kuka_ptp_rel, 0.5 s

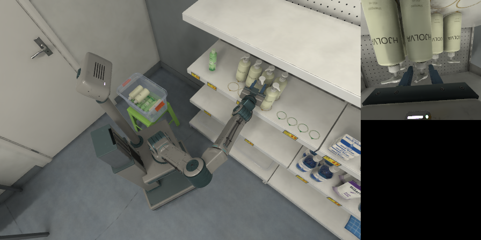R joints 79 54 96 110 -23 -1 -30, 665 -29 1060, 86 50 -11, -50 86 1, 41. Torso joints 329. Base. Camera 83 -446 1890, 13 45 -88, 90 -43 -9

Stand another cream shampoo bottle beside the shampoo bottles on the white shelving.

PTP_REL {A1 16.00, A2 -9.99, A3 12.88, A4 10.57, A5 3.86, A6 10.32, A7 4.27}
